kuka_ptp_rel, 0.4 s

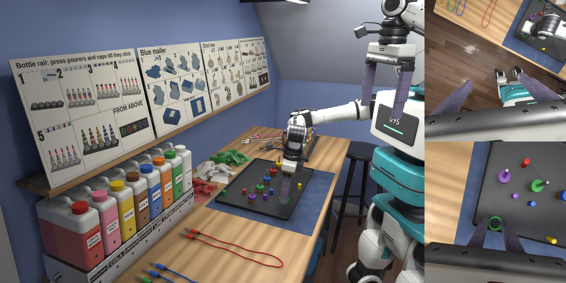R joints 75 19 -77 90 71 -98 95, 490 -62 936, 8 -4 -100, -47 -89 0, 37. L joints 148 35 -98 88 -41 115 -118, 331 173 1337, 0 0 -100, 0 -100 0, 128. Torso joints 406. Base. Camera 886 967 1548, -11 -93 -34, -99 12 0

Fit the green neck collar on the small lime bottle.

R: PTP_REL {A1 0.63, A2 14.28, A3 2.09, A4 12.08, A5 4.19, A6 -1.45, A7 -1.64}
R: GRIP(26.8)
L: PTP_REL {A1 0.02, A2 0.04, A3 0.01, A4 -0.12, A5 -0.01, A6 0.12, A7 -0.09}
